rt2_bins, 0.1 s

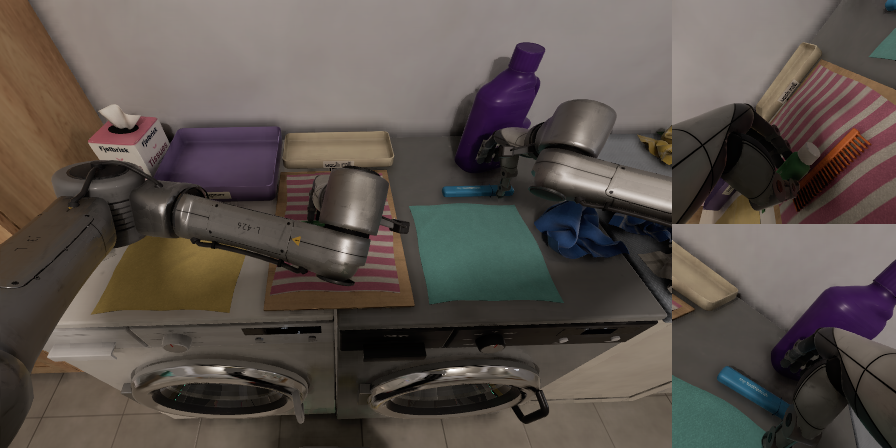R 684 -342 84, 11 0 -99, 99 1 11, 85, tips 10 0 134, 24 101 136, 7 102 135, -11 101 131. L 552 21 72, 9 29 -95, -100 -2 -10, 21, tips 15 -29 134, 25 -65 136, 7 -66 135, -12 -60 131. Base. Head 0 49. Camera 134 -2 551, 66 0 -75, 0 -100 0

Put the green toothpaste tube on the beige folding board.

0 129 128 126 128 128 128 67 128 128 128 128 126 128 128 127 128 128 126 128 128 125 126 127 127 129 241 128 128 128 128 128 128 128 128 128 128 128 128 128 128 128 128 128
